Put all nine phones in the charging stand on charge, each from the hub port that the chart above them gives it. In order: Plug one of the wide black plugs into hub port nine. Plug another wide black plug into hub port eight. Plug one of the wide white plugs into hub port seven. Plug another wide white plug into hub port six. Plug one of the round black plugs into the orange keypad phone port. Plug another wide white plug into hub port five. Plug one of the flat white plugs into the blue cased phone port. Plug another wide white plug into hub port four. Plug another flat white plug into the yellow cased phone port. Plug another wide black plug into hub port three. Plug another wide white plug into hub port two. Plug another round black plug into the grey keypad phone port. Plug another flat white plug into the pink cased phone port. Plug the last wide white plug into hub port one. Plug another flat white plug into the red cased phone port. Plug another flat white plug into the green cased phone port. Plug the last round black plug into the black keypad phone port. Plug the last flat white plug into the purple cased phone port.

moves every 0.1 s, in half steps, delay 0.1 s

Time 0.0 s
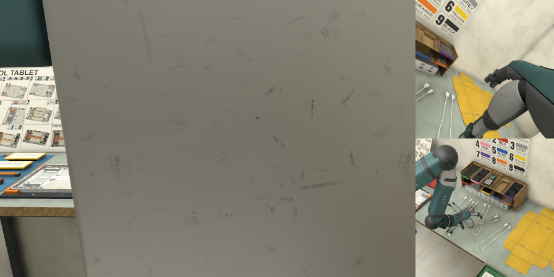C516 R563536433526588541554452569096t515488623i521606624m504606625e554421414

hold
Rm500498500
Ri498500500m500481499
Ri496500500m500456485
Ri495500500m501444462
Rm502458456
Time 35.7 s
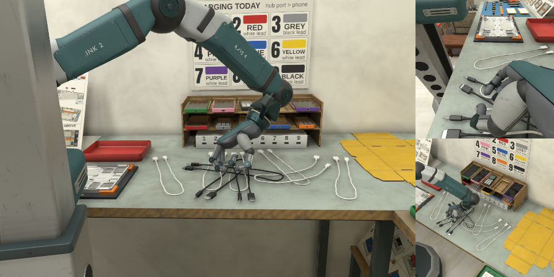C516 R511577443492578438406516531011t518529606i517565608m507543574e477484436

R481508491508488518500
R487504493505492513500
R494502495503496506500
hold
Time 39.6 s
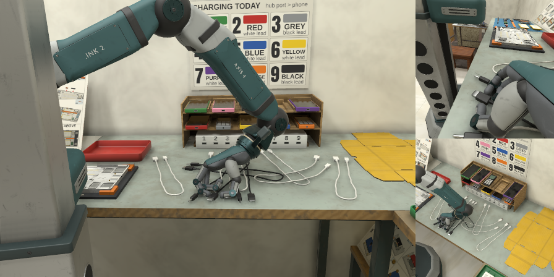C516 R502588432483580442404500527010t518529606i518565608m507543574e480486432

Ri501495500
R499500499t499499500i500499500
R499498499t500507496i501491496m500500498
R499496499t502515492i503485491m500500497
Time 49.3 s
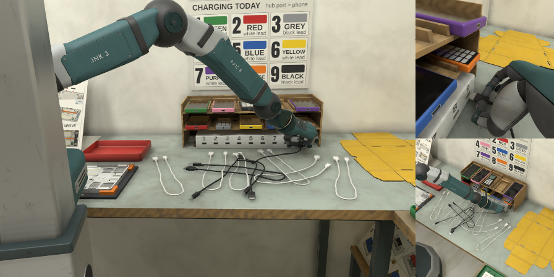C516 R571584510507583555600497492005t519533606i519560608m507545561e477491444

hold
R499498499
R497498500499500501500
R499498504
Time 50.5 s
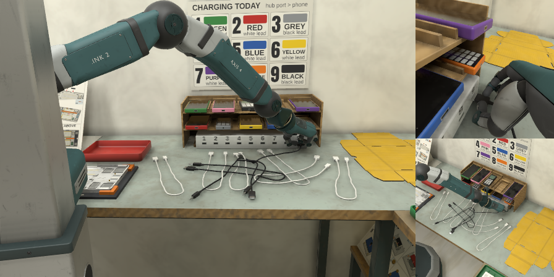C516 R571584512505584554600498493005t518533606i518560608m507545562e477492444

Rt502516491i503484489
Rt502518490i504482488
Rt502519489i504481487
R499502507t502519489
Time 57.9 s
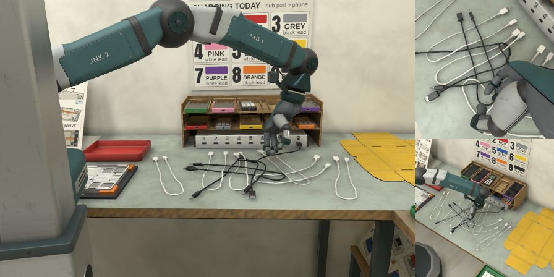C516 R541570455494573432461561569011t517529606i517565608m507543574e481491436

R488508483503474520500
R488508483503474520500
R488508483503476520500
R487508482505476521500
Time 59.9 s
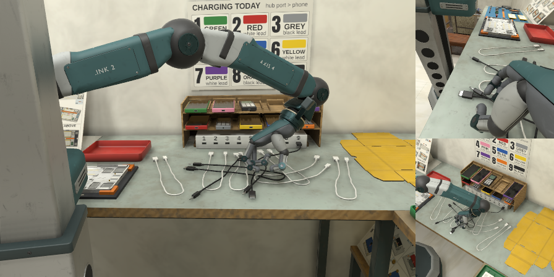C516 R531577441491584446405509530011t517529606i517565608m507543574e487502433

R494504492506492511500
R497502497503496506500
hold
hold
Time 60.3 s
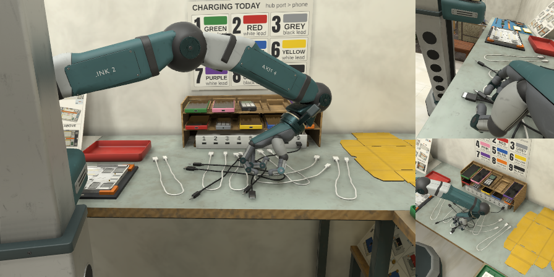C516 R530578439487586450403500524011t517529606i517565608m507543574e487503432

R485512486499502499500
R472526471499506499500
R469534468497506500500
R475536474497506500500
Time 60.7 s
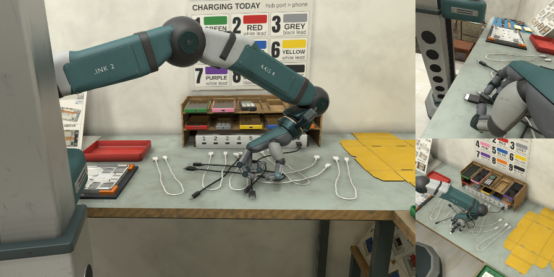C516 R527581436487585450403500526011t517529606i517565608m507543574e487500431

R491528483
R507516490500502500500
R513512495
R511510497500502500500
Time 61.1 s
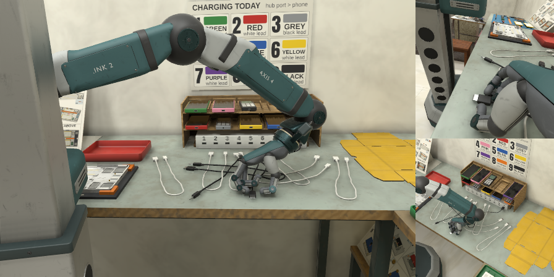C516 R525587432485585449404500529011t517529606i517565608m507543574e488500429

hold
Rm499500501
hold
hold
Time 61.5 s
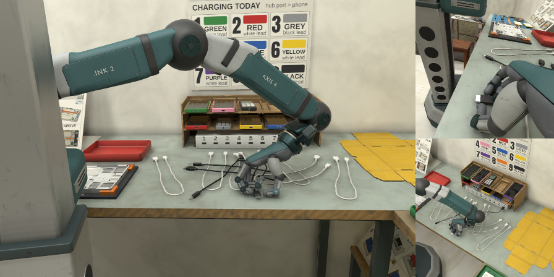C516 R526587432484585450404500529011t517529606i518565608m506543574e488502429

R499506504
Ri499499499
hold
Rm501500500
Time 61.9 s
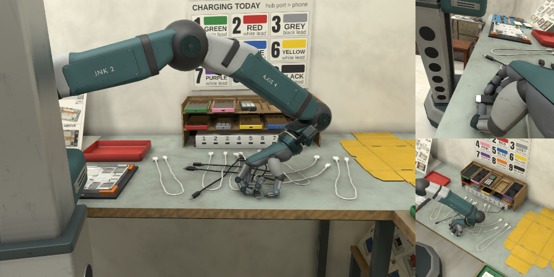C516 R526588431484585450404500529011t517529606i518565608m506543575e489502428

hold
Rm501501500
hold
Ri499500501
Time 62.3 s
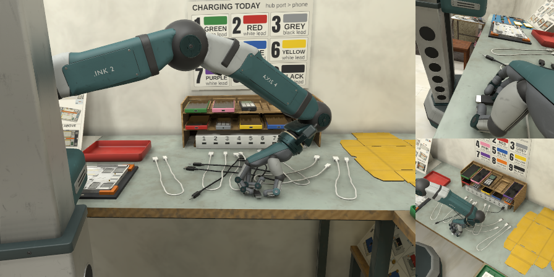C516 R526588431484585450404499529011t517529606i518565607m506543575e489502428

hold
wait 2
Rt500505500i500495500
Rm500499500
Ri501495500
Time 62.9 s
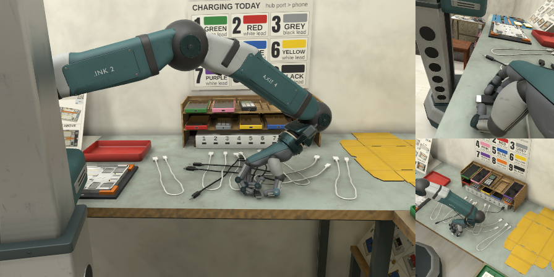C516 R526588431484585450404499529010t517529606i517565608m507544574e489502428

hold
Rt501504498i501494497m500500498
R499504504t501512493i502487492m500500497
Rt502518489i503482488m500500497
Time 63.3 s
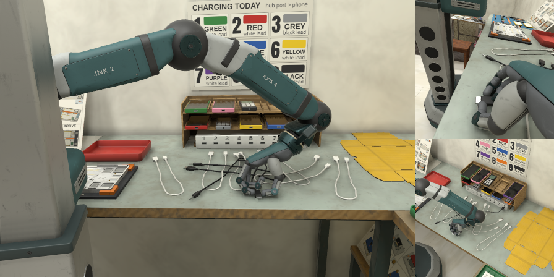C516 R526588431484585450404500529005t518532606i518561608m507543574e489502428

Ri504484490m500500497
R500500503t502520489i504482490m500500497
R500494503t501520488m500500497
R499494499m500500497
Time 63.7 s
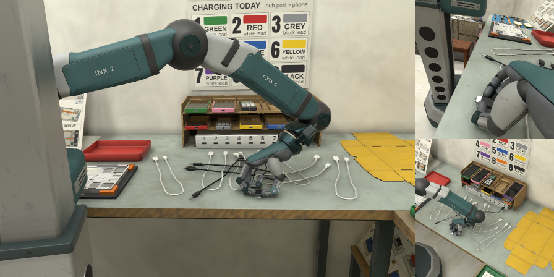C516 R526587432484585450404500529004t519533607i518560607m507544570e488502428

R500494489500502500500t501517490i503485492m500500497
R499496480500504500500t500512493i502489494m500500497
R499500477500506500500t500509494i502492495m500500497
R501502479499506499500m500500497
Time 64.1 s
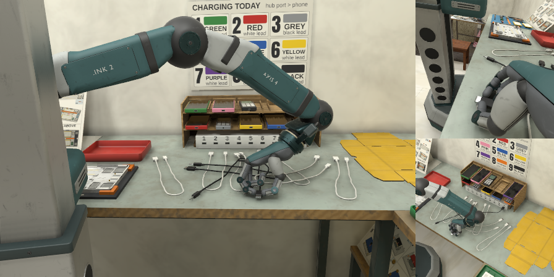C516 R526586429483585450405500531004t518533607i518559608m507544567e488501427

R501504482m500500497
R501504487500502500500
R500504494t500509495m500501499
R500504500
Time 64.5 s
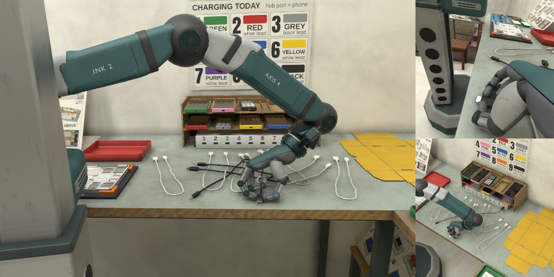C516 R526587426482585450406500534004t518533606i519560608m507544563e489500425

hold
hold
Ri501491496
Rt500510495
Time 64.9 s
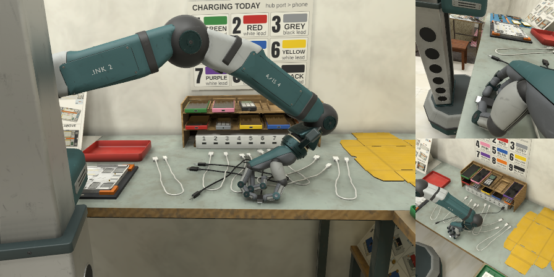C516 R526588425482585450406500534004t518533606i519560608m507545563e489500424

Rt500512493i501489494
Rt500512494
Rt500505498i501495498
Rt500499500i501500500
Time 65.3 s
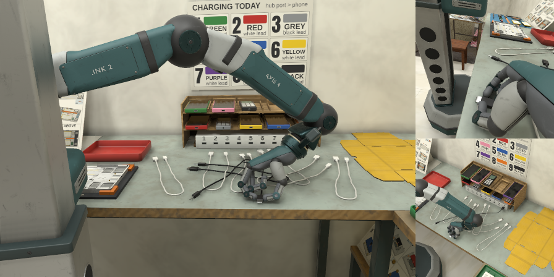C516 R526587425482585450406500534004t518533606i518560608m507545563e489500424

Rt500497501i500503500
Rt500495501i500505500
hold
Rt500499499m500499503
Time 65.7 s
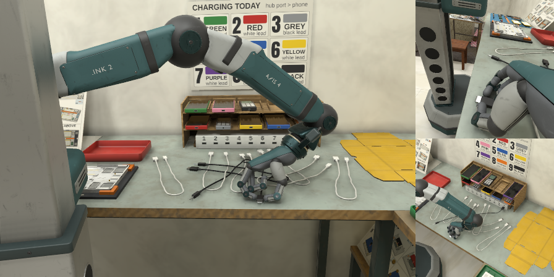C516 R526588425482585450406500534007t518531607i519561608m507545563e489501425

Rt500500499m500500506
Rm500500506
Ri499500500m500500506
Rm500500505
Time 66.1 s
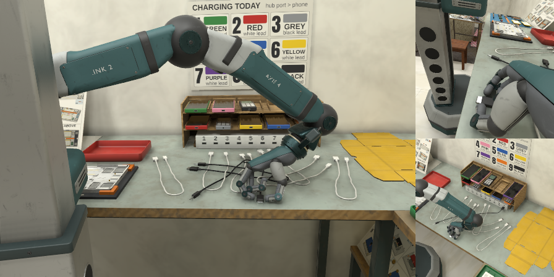C516 R526588426482585450406500534011t518529606i518565608m507544568e489501425

R500500503m500499504
R502502507m500500503
R502504510500498500500
R502506510
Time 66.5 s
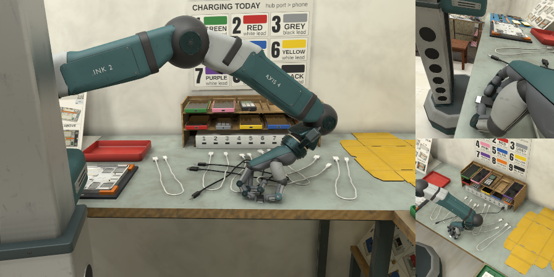C516 R526588426482585450406500534011t518529606i518565608m507543573e489501425

R502504507500498500500
hold
R500502503t499500500i500501500
hold
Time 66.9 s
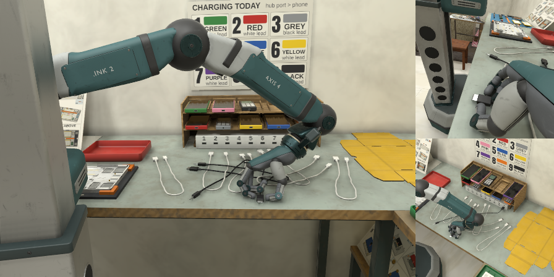C516 R527588428483585450406500533011t518529606i518564607m507544574e489502426

hold
Rt499503500i500498501
Rt499505500i500496500
Ri500495500
Ri501495500
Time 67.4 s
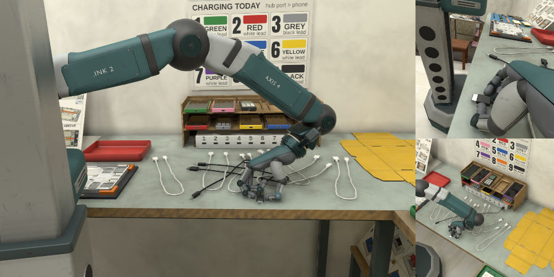C516 R527588428483585450405500533008t518531606i518564608m507544574e489502426

Rt500501500i500500501
R500496500t500503498i501496498m500500499
R500486500t501510494i502489493m500500497
R499478504t502515491i503485490
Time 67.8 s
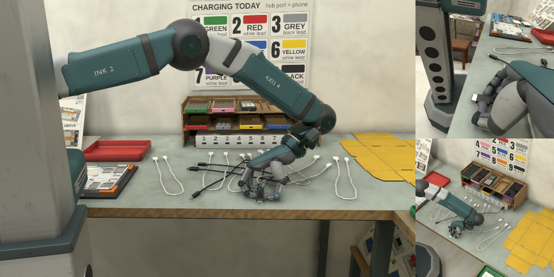C516 R527588428483585450405500533005t518532607i518561608m507544574e489502426

R497476506500498500500t501510495i502489494m500500497
R497478509t500508497i501491496m500500497
R499480507500498500500i501491496m500500497
R499488504m500500497
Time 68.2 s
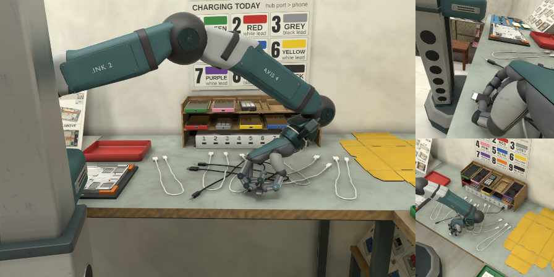C516 R527584429483585450405500532004t518533606i518560607m507544571e488499427

R500494503m500500497
hold
R500500500m500500497
hold
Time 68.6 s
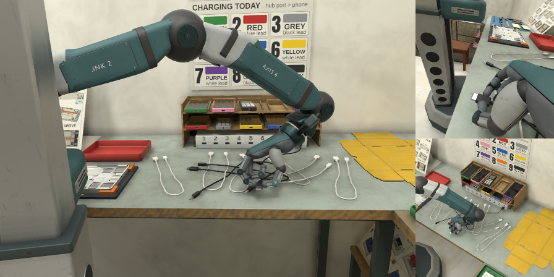C516 R527581430484585450405500531004t518533606i518560608m507544566e488498427

hold
R499496504498502496500m500501498
R497492509494506492500
R498488511490510488500
R499486516488514483500
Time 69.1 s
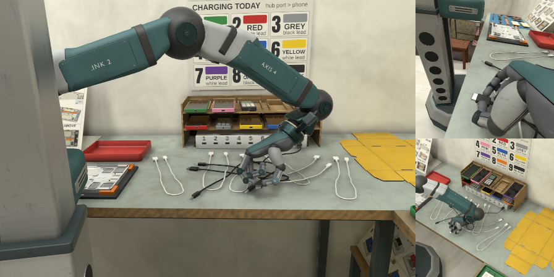C516 R526581431485584448406504533004t518533606i518560608m507545563e487496427

R498484517487516479500
R498482517488518478500
R499482518489518479500
R499484518489518479500
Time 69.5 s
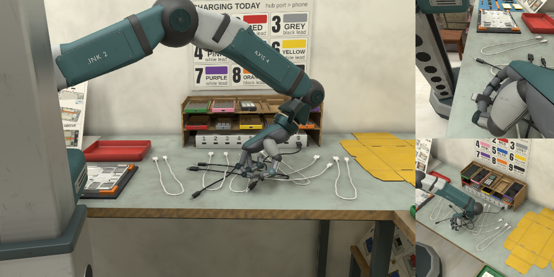C516 R526577434491581441412521543005t518533606i518560608m507545563e484490429

R501486517489520479500
R501486517491520480500
R501486517491520480500
R501486520492522479500
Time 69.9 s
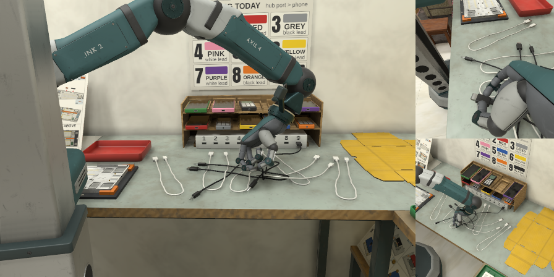C516 R526574438494577437422535551005t518533606i518560608m507545563e480484430

R502486518492522479500
R502486518494522480500
R503486520495522482500
R502490518495524482500
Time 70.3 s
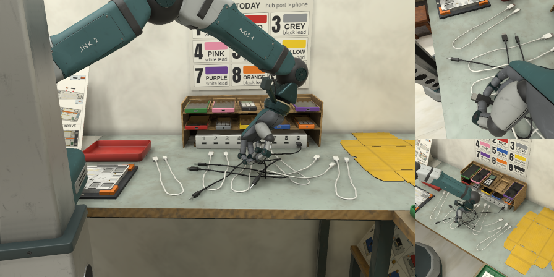C516 R526571443494574433440551561005t518533606i518560608m507545563e476479431

R503490520497524480500
R505490518498524482500
R503490520498524482500
R503492520499524483500
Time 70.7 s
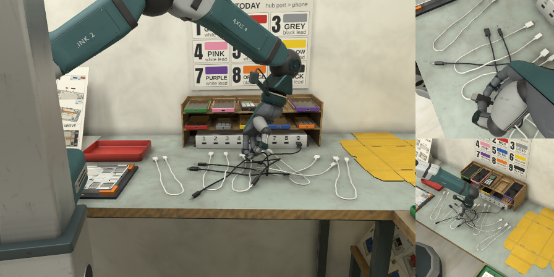C516 R527569447493572431457560567005t518533606i518560608m507545563e473475432

R505492521501526482500
R505492521501526482500
R506492522502526483500
R506492522502526483500
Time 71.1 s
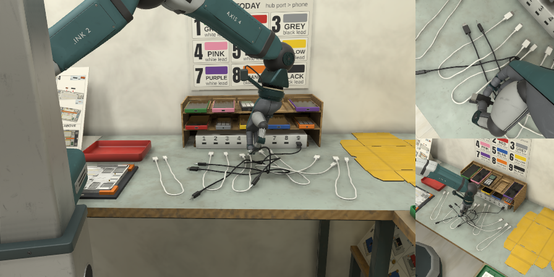C516 R528567452489573433481565574005t518533606i518560608m507545563e470472432

R508494521504526484500
R508496521504526484500
R508496521505528486500
R506496520505528486500
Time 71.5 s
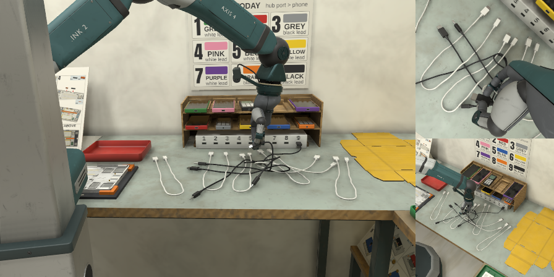C516 R529566457485576437504565576005t518533606i518560608m507545563e468469432

R508498518507528484500
R509498520508528486500
R511498521508528486500
R511500521510528487500
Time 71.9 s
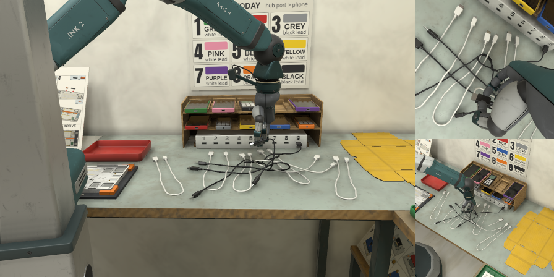C516 R531565462480580444528560575005t518533606i518560608m507545563e466467432

R509500520510528487500
R511498521511528488500
R511498521511526488500
R512500519512526487500
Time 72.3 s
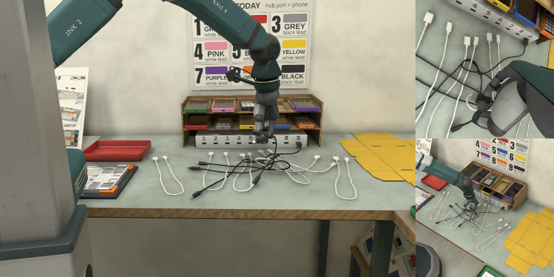C516 R533566466477586454549551571005t518533606i518560608m507545563e464466431

R512502519514528488500
R513502521514528488500
R512504522515528490500
R513504521515528490500
